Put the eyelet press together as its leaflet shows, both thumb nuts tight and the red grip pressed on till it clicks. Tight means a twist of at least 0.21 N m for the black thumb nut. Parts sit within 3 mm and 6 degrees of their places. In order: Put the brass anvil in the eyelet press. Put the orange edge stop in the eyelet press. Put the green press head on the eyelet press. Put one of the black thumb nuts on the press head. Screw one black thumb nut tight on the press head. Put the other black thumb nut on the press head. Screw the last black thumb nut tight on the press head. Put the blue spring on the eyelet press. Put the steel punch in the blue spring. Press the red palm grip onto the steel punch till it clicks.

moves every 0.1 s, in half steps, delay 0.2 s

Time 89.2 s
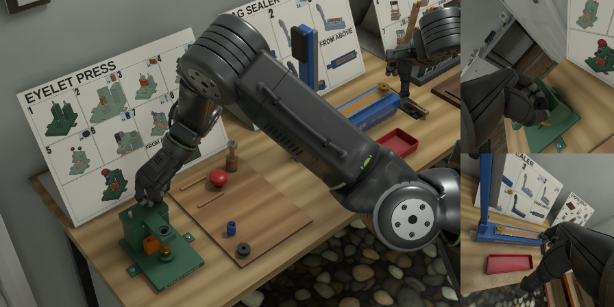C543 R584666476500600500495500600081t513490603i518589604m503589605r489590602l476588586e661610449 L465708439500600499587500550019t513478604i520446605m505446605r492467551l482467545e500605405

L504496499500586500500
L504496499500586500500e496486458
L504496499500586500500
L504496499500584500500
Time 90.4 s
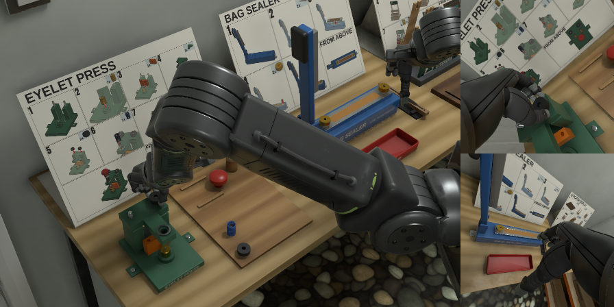C543 R584666476500600500495500600081t513490603i518589604m503589605r489590602l476588586e661610449 L465708439500600500556500417018t513478604i520447605m505446605r492466548l482466543e493605376

L502496500500584500500e480542479
L502496500500584500500
L502496500500584500500
L502496500500584500500
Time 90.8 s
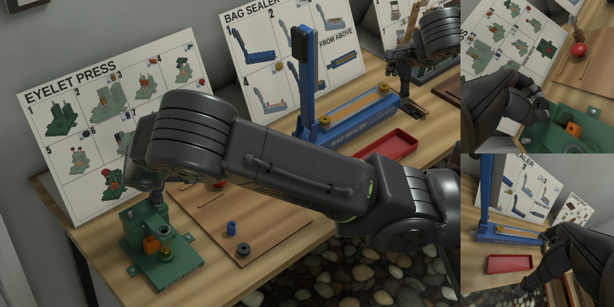C543 R584666476500600500495500600081t513490603i518589604m503589605r489590602l476588586e661610449 L466708439500600500509500400018t513478604i520447605m505446605r492465547l482465543e490610371

L504496499500584500500
L504496499502584500500
L502496500502582498500
L502496500500570498500
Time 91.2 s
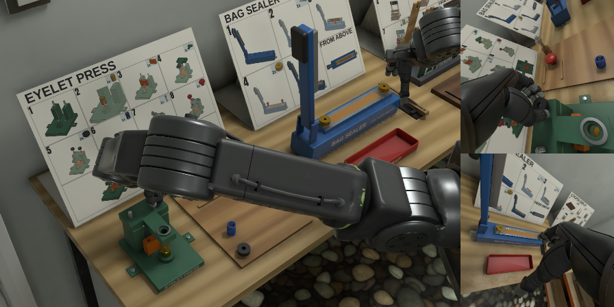C543 R584666476500600500495500600081t513490603i518589604m503589605r489590602l476588586e662610449 L466708439500600499460499408018t513478604i520447605m505446605r492465547l482465543e487618371

L504496499500554500500
L504496499500534500500
hold
hold
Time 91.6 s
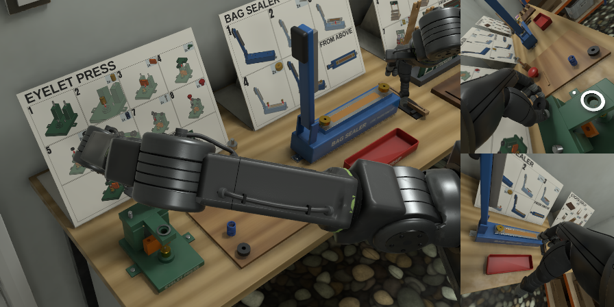C543 R584666476500600500495500600081t513490603i518589604m503589605r489590602l476588586e662610449 L466708439500600499426500433018t513478604i520447605m505446605r492465547l482465543e484626374

Lt499479493i499507498r500499500
Lt499477492
hold
Lt500488497i499504499m500506498
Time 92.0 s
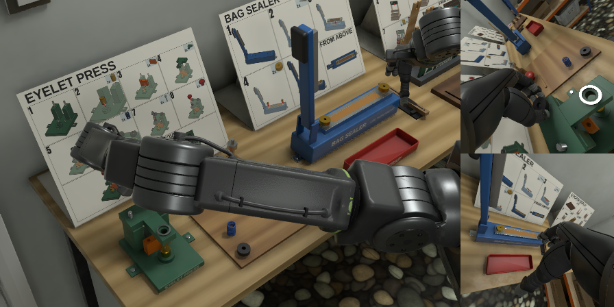C543 R584666476500600500495500600081t513490603i518589604m503589605r489590602l476588586e662610449 L466708439500600499421500439018t513478604i520447605m505446605r492465547l482465543e484628375

Lt501500500i499500500m500501500r500501500
Lt501501500i500499500m500499500
Lt500501500i500498500m500498500
Lt500501500i500497500m500497500
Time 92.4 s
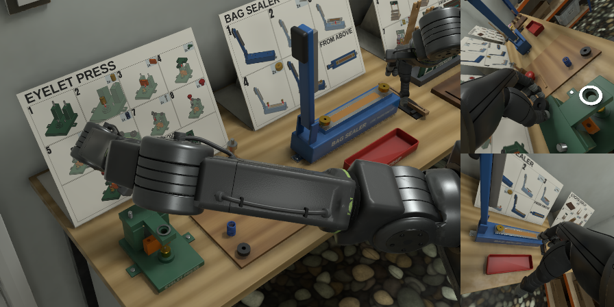C543 R584666476500600500495500600081t513490603i518589604m503589605r489590602l476588586e662610449 L466708439500600499421500439020t513480605i520447605m505445606r492465547l482465543e484628375

Lt500501500i500497500m500497500
Lt500507499i500491500m500492500r500500503l500501503
Lt500508499i500491500m500492500r500501503
Lt500505499r500501506l500502505
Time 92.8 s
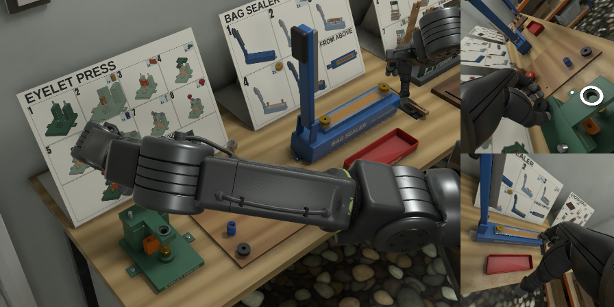C543 R584666476500600500495500600081t513490603i518589604m503589605r489590602l476588586e662610449 L466708439500600500421500439026t513482605i520443605m505442606r492465547l482465543e484628375

Lt500502500m501497500l500501502
Lt500499500
Li500499500r500500503l501500503
L502498498500490500500
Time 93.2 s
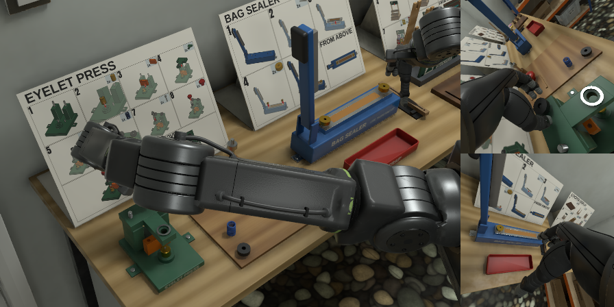C543 R584666476500600500495500600081t513490603i518589604m503589605r489590602l476588586e661610449 L466708439500600500421500439040t513488604i520435605m505434606r492466553l482467547e484628375

L502498500500472500500
L502498500500446500500
L502496500500418502500
L502496498500398502500
L501498496500388500500
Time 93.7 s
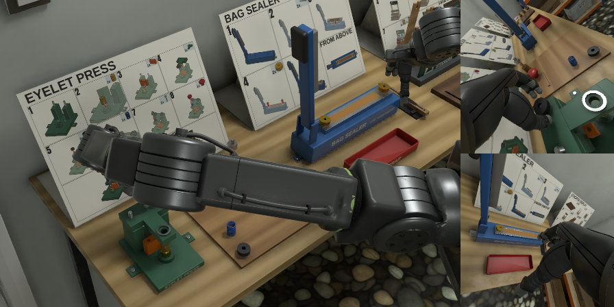C543 R584666476500600500495500600081t513490603i518589604m503589605r489590602l476588586e661610449 L466708439500600499430500429039t513487604i520434605m506434606r492466556l482467550e484625374

L501498496500384500500
L499498496500384500500
L499498496500384502500
L500498498500384502500
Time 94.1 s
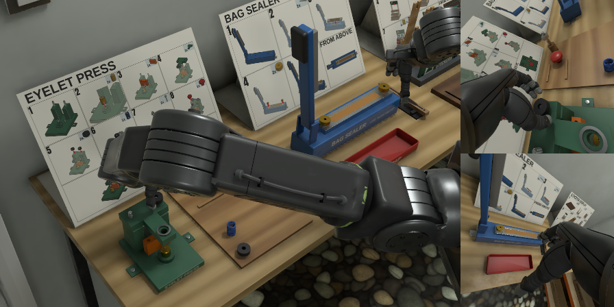C543 R584666476500600500495500600081t513490603i518589604m503589605r489590602l476588586e661610449 L466708439501600499485499401039t513487604i520434605m506434606r492466556l482467550e489614370

L502498498500384502500
L502498498500384502500
L501498496500384502500e528470588
L503498495500384500500
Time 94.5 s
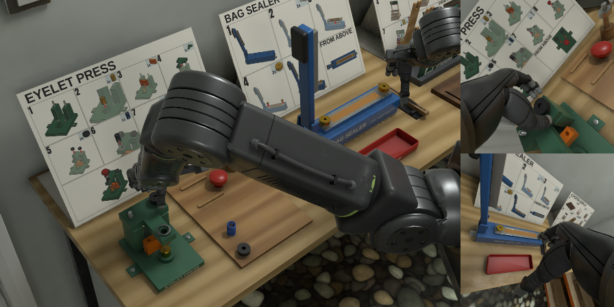C543 R584666476500600500495500600081t513490603i518589604m503589605r489590602l476588586e661610449 L465708439501600500551499414039t513487604i520434605m506434606r492466556l482467550e493605376

L504500497498384500500
L504500499498384500500e512510575
L504500497498386500500e496528554
L506498497500386500500
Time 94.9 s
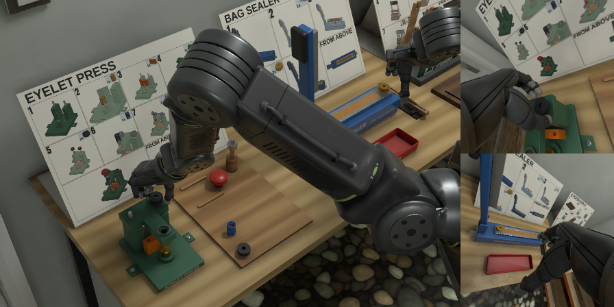C543 R584666476500600500495500600081t513490603i518589604m503589605r489590602l476588586e661610449 L465708439500600500594500465039t513487604i520434605m506434606r492466556l482467550e498601390

L506498497500384500500
L506498497500384500500e498540555
L504500499500384498500e503540558
L504500499500384500500e515534569
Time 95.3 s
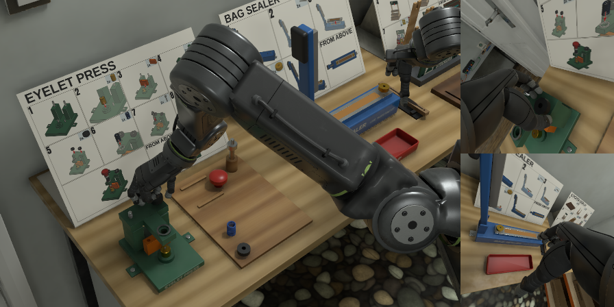C543 R584666476500600500495500600081t513490603i518589604m503589605r489590602l476588586e661610449 L465708439500600500595500532039t513487604i520434605m506434606r492466556l482467550e497606398

L504498501500394500500e518530566
L504498501500414500500e516526552
L504496501502440500500e511520537
hold
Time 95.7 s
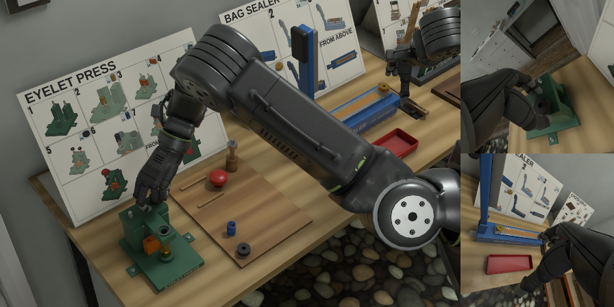C543 R584666476500600500495500600081t513490603i518589604m503589605r489590602l476588586e661610449 L465708438500600499554501584039t513487604i520434605m506434606r492466556l482467550e498611409

hold
hold
L502498500500500500500t500495500i500505500m500506499
hold
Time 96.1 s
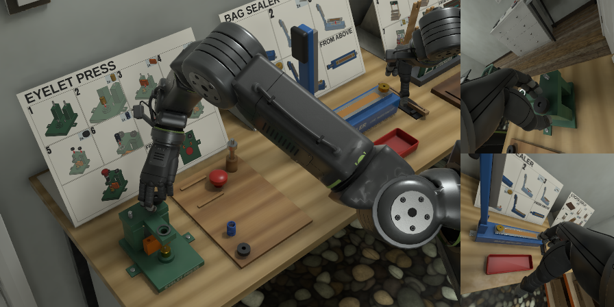C543 R584666476500600500495500600081t513490603i518589604m503589605r489590602l476588586e661610449 L465708439500600500530500595039t513487604i520434605m506434606r492466556l482467550e500613413

hold
Lt500496500i500504500m500504500
Li500504500m500504500
Lt500497500i500504500m500504500
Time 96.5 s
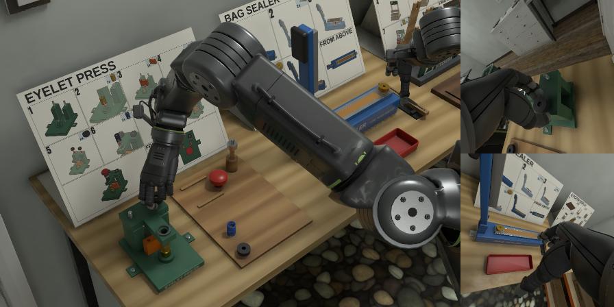C543 R584666476500600500495500600081t513490603i518589604m503589605r489590602l476588586e661610449 L465708439500600500530500595030t513482604i520439605m506440605r492466556l482467550e500613413

Lt500497500i500504500m500504500
Lt500497500i500504500m500499500
Lt500496500i500504500m500499500
Lt500498500i499501500m500502500
Lt500491498i499504499m499506499r500500498l500500499
Ll500500498
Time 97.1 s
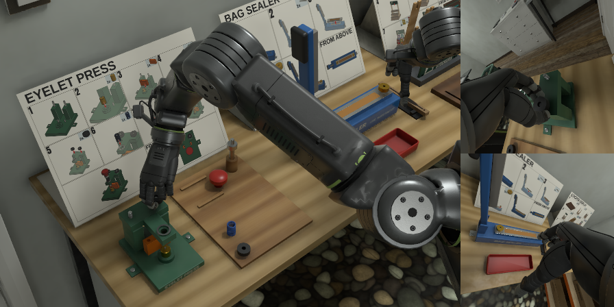C543 R584666476500600500495500600081t513490603i518589604m503589605r489590602l476588586e661610449 L465708439500600500530500595022t513479604i520444606m506443605r492466556l482467550e500613413

L504498497500506500500t501489497i499506498m500506498r500500497
L504498497500520500500t501487497i499507498m500506498l500500498
L504498497500540500500t501486496m500507497r500500498l500500498
L504498497500560500500t500485496i499508498m500508497r500500498
L504498497500574500500r500500498l500500498e502472477
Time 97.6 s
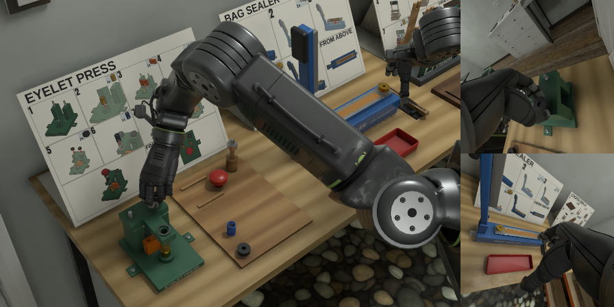C543 R584666476500600500495500600081t513490603i518589604m503589605r489590602l476588586e661610449 L465708439500600500536500593020t514477604i520445605m505444605r492466553l482467548e500612413

L502498498500582500500t499483495i499509497m500509497r500500498e496474466
L502498498500586500500t500481494i499510497m499510497r500500498l500499498
L502498498500586500500t500478492i499511496m499510496r500500498e482484448
L502498498500586500500i498510497l500499498
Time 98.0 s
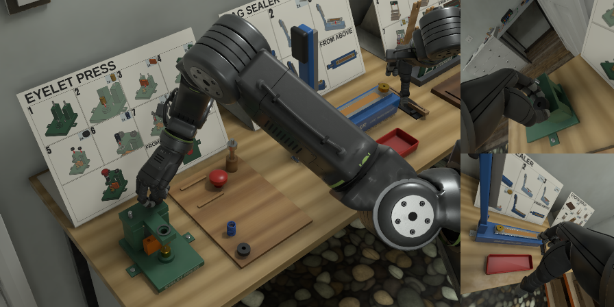C543 R584666476500600500495500600081t513490603i518589604m503589605r489590602l476588586e661610449 L465708439500600500572500570019t514478604i520446605m505445605r492466550l482467545e500608409

L502500500500584500500r499499498
L502498500500584500500
L504498499500584500500
L504500497500586500500
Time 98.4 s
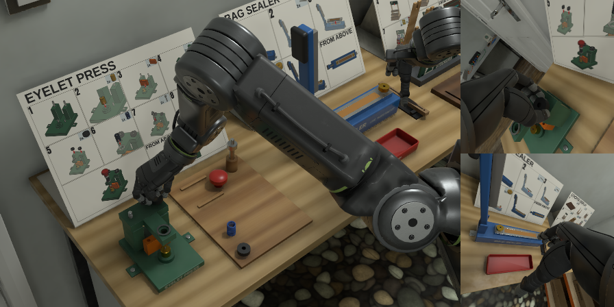C543 R584666476500600500495500600081t513490603i518589604m503589605r489590602l476588586e661610449 L465708439500600500596500527018t513477604i519447605m505446605r492466548l482465543e498605401

L502500498502586500500e493490452
L502500498502586500500
L502498498500584500500
L502498498500584500500
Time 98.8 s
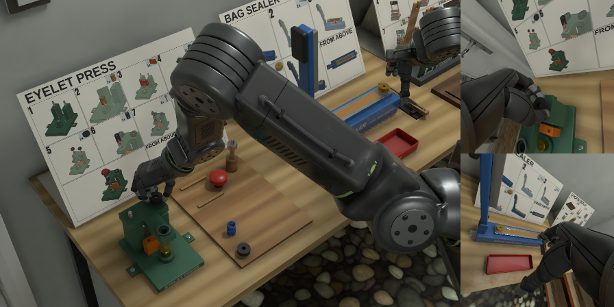C543 R584666476500600500495500600081t513490603i518589604m503589605r489590602l476588586e661610449 L465708439500600500597500477018t513477604i519447605m504446605r491466548l482465543e497602393

L502498498500584500500
L502498498500586500500t499479492i499509497r500499499
L502498498500586500500
L502498498502584500500
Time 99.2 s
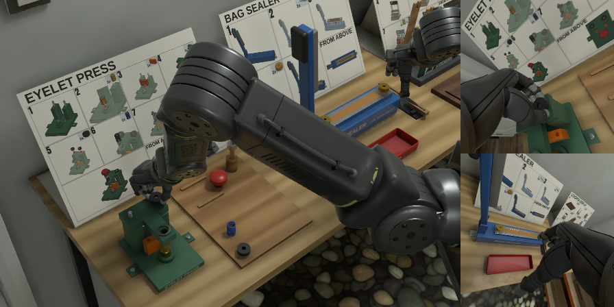C543 R584666476500600500495500600081t513490603i518589604m503589605r489590602l476588586e661610449 L466708439500600500575499433018t513477604i519447605m504446605r491466548l482465543e495602383

L500498498502584500500
L500498498502584500500
L500498498500586502500
L500498498500586502500e478546482
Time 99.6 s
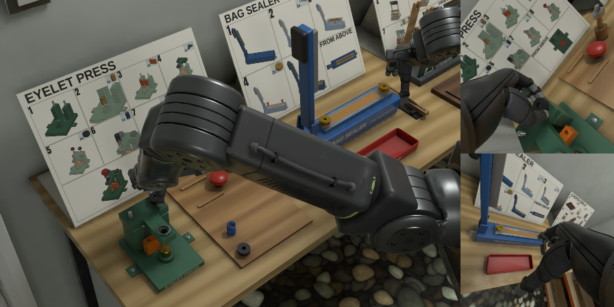C543 R584666476500600500495500600081t513490603i518589604m503589605r489590602l476588586e661610449 L466708439501600500533500406018t512478604i519447605m504445605r491465547l482465543e492607374

L500498498500584500500
L500498498500584500500
L500498498500584500500
L500496500500584500500
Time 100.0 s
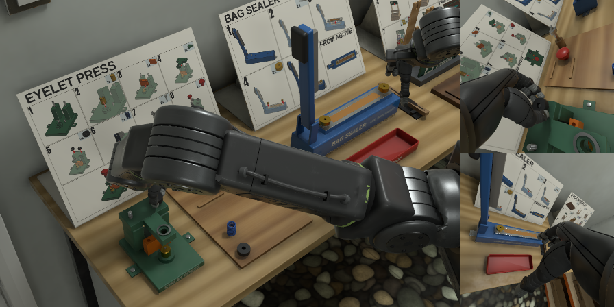C543 R584666476500600500495500600081t513490603i518589604m503589605r489590602l476588586e661610449 L466708439500600500484500401018t512478604i519447605m505446605r491465547l482465543e489613370

L500496500500584500500
L500498500502576500500
L500498500502564500500
L500498502500544500500
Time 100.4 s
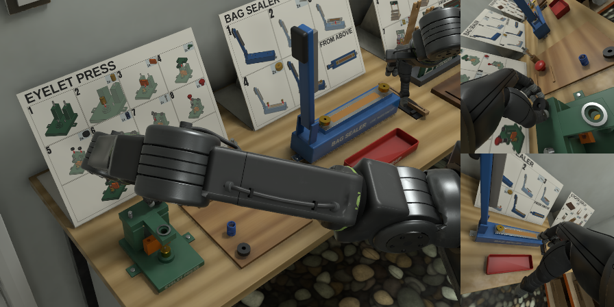C543 R584666476500600500495500600081t513490603i518589604m503589605r489590602l476588586e661610449 L466708439500600499439499421018t512478604i520448605m505446605r491465547l482465543e486622372

L500498502500524500500
hold
hold
hold
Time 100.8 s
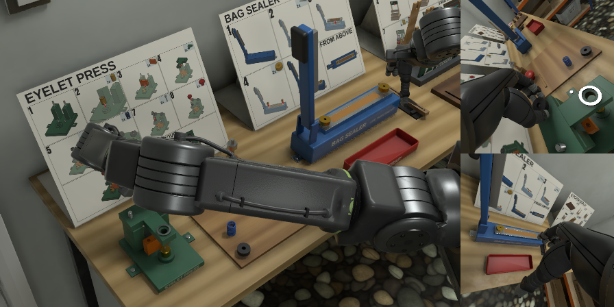C543 R584666476500600500495500600081t513490603i518589604m503589605r489590602l476588586e661610449 L466708438500600499421499439018t512478604i520447605m505446605r491465547l482465543e484628375

Lt500483495i499506498m500507497r500499500
Lt500494499i500502499m500503499
Lt500501500i500499500m500499500r500501500
Lt500501500i500499500m500499500r500501500
Lt500501500i500498500m500498500
Lt499501500i500497500m500497500
Lt499505499i500493500m500494500r500500501l500500501
Lt499508500i500490501m500492501l500501503
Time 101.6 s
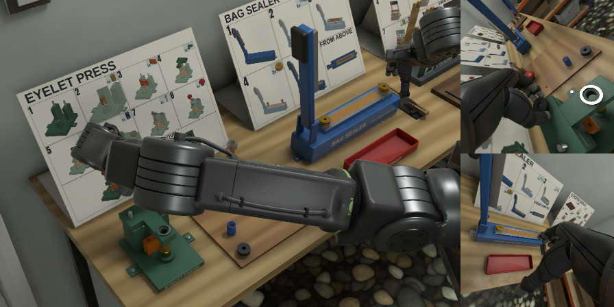C543 R584666476500600500495500600081t513490603i518589604m503589605r489590602l476588586e661610449 L466708439500600500421500439023t513481604i520445605m505444605r492465547l482465543e484629375

Lm500493500r500501505
Lt500503500r500501503l501501505
Lm501498500
Lt500499500r500499503l501501503
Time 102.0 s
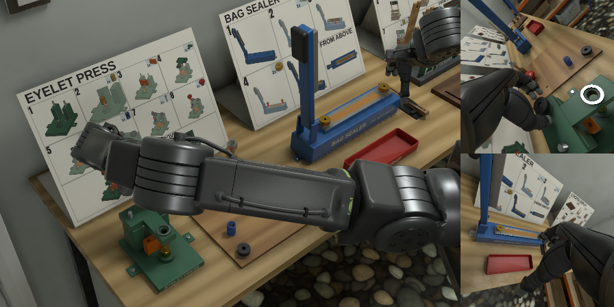C543 R584666476500600500495500600081t513490603i518589604m503589605r489590602l476588586e661610449 L466708439500600500421500439039t512488604i520436606m505436605r492466550l482466546e484629375

L502498498500498500500
L502498498500482500500r500500503l500500501
L502498498500460500500
L504496497500430500500
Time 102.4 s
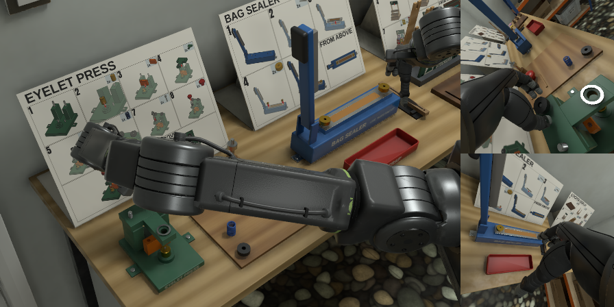C543 R584666476500600500495500600081t513490603i518589604m503589605r489590602l476588586e661610449 L465708439500600500421500438039t512487604i520435606m506434605r492465553l482467549e484629375

L504496497500406500500r500500501
L502496498500392500500
L501498496500386500500
L501498496500384500500
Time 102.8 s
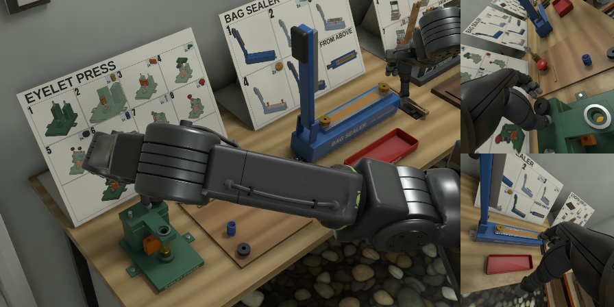C543 R584666476500600500495500600081t513490603i518589604m503589605r489590602l476588586e661610449 L466708439500600500453500412039t512487604i520435606m506434605r492466555l482467550e486621372

L501498496500384502500
L499498496500384502500
L499498496500384502500
L502498498500384502500e525458573
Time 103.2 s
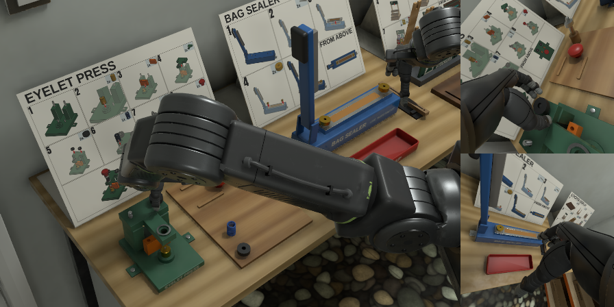C543 R584666476500600500495500600081t513490603i518589604m503589605r489590602l476588586e661610449 L465708439501600500519499402039t512487604i520435606m506434605r492466555l482467550e490611371

L502498498500384502500
L502498500500384502500e530474596
L502500498500384500500
L504500497500384500500
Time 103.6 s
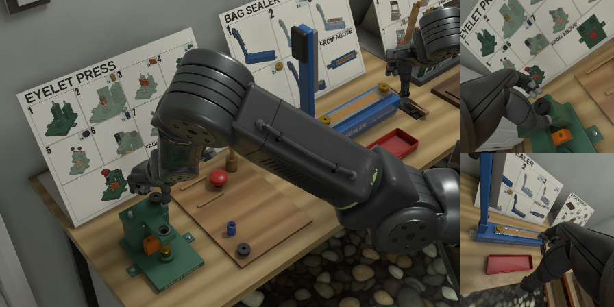C543 R584666476500600500495500600081t513490603i518589604m503589605r489590602l476588586e661610449 L465708439500600500577500436039t512487604i520435606m506434605r492466555l482467550e494603381

L504500499498384500500e501522561
L504500499498386500500
L506500497498384498500
L506500497500384498500e495540550
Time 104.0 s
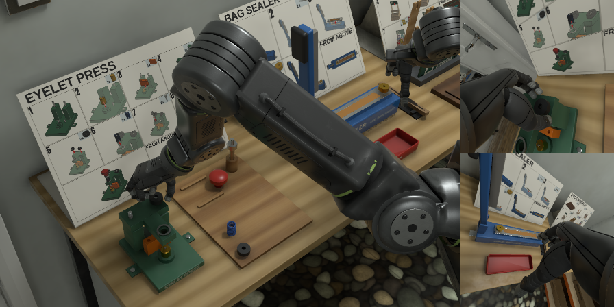C543 R584666476500600500495500600081t513490603i518589604m503589605r489590602l476588586e661610449 L465708439499600500600501499039t512487604i520435606m506434605r492466555l482467550e498602394

L506498497500384500500e503538558
L504498499500386500500e507536562
L504498499500388500500e513532563
L504498499500404500500e514528556
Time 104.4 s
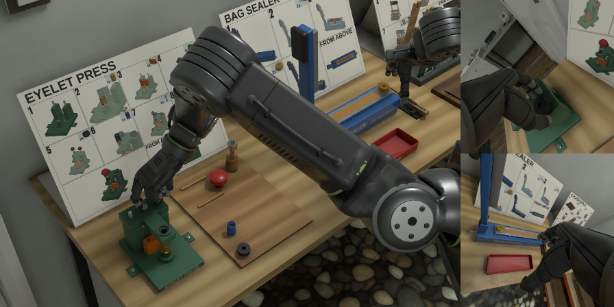C543 R584666476500600500495500600081t513490603i518589604m503589605r489590602l476588586e661610449 L465708438500600500578501562039t512487604i520435606m506434605r492466555l482467550e497608402

L504498501502424500500e517522548
L504498501502454500500
L502498500
hold
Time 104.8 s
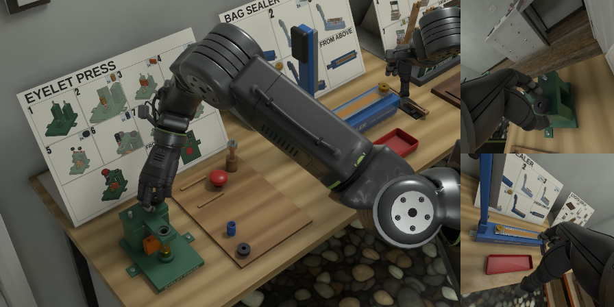C543 R584666476500600500495500600081t513490603i518589604m503589605r489590602l476588586e661610449 L465708439500600500535500594039t512487604i520435606m506434605r492466555l482467550e499612411

Lt500497501i500504500m500503500
Lt500495501i500506500m500505500
Lt500495500i500506500m500505500
Lt500494500i500506500m500505500
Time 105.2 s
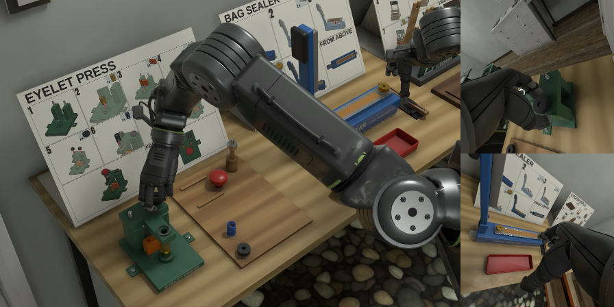C543 R584666476500600500495500600081t513490603i518589604m503589605r489590602l476588586e661610449 L465708439500600500530500595036t512486605i520437606m506436605r492466555l482467550e500613413

Lt500494500i500506500m500505500
Li500506500m500505500
Lt500499500i500507500m500505500
Li500501500m500505500
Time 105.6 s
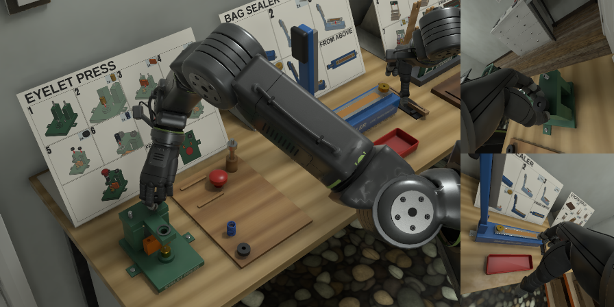C543 R584666476500600500495500600081t513490603i518589604m503589605r489590602l476588586e661610449 L465708439500600500530500595024t512480605i520444606m506442605r492466555l482467550e500613413

Lt501490497i499505498m500503498
Lt502480495i498509497m499506497r500500498l500500498
L502498500500502500500t503474491i498513495m499509495
L502496498500514500500t502476492r500500497l501500498
L503496495500530500500m500510496l501500498
L504496497500550500500i498513496r500500498
